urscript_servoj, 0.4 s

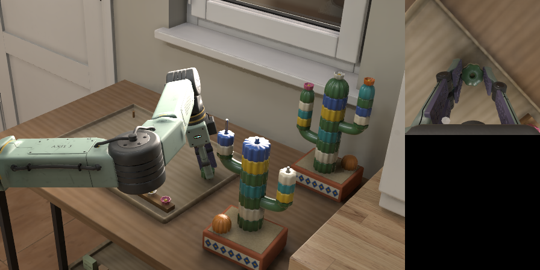R joints 68 98 -90 102 -97 85 -99, 756 -193 46, 18 -19 -96, -72 -69 0, 34. Torso joints 582. Base. Camera -208 -955 860, 67 54 -50, 64 -77 3
servoj([1.1832, 1.7169, -1.5795, 1.7755, -1.6929, 1.4906, -1.7332])
rq_move(184)
set_torso([0.582])
set_base([0.000, 0.000, 0.0000])

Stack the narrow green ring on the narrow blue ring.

servoj([1.2429, 1.8146, -1.4392, 1.7567, -1.5690, 1.5999, -1.7800])
rq_move(195)
